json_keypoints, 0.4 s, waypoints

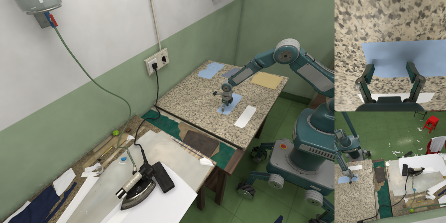R 569 36 769, 0 1 -100, -10 -99 -1, 61. Base. Camera 293 963 1636, 50 -55 -67, -81 -57 -15
{"arm": {"points": [569.4, 35.4, 889.1, 573.3, 76.3, 769.3, 565.1, -4.1, 768.8]}, "base": [0.0, 0.0, 0.000]}

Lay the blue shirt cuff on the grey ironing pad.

{"arm": {"points": [569.4, 36.3, 879.1, 573.0, 76.3, 759.0, 565.5, -4.1, 759.1]}}
